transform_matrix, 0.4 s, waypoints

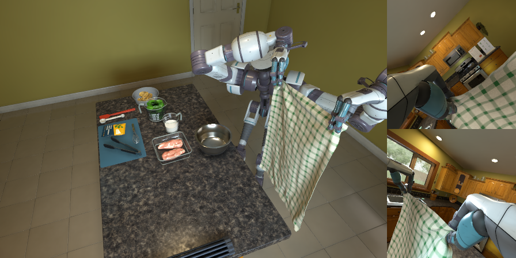R 574 143 571, 51 17 -84, 86 -15 49, 0, tips 19 49 153, 30 61 154, 6 60 153. L 818 391 577, 47 -22 -85, -61 61 -50, 0, tips 20 -49 154, 29 -63 155, 4 -57 152. Camera 1636 254 1156, -67 -36 -65, -45 89 -3
right matrix: 0.043 0.856 0.515 0.574 0.973 -0.153 0.173 0.143 0.227 0.494 -0.840 0.571; gripper: 0.000; thumb: 0.019 0.049 0.153; index: 0.030 0.061 0.154; middle: 0.006 0.060 0.153
left matrix: -0.635 -0.611 0.473 0.818 -0.757 0.614 -0.223 0.391 -0.154 -0.500 -0.852 0.577; gripper: 0.000; thumb: 0.020 -0.049 0.154; index: 0.029 -0.063 0.155; middle: 0.004 -0.057 0.152

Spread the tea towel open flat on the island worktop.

right matrix: 0.057 0.857 0.512 0.589 0.973 -0.162 0.163 0.112 0.223 0.489 -0.844 0.509; thumb: 0.027 0.086 0.135; index: 0.028 0.036 0.141; middle: 0.007 0.050 0.148
left matrix: -0.606 -0.622 0.497 0.839 -0.781 0.583 -0.222 0.358 -0.151 -0.523 -0.839 0.517; thumb: 0.027 -0.088 0.135; index: 0.028 -0.035 0.142; middle: 0.007 -0.048 0.148
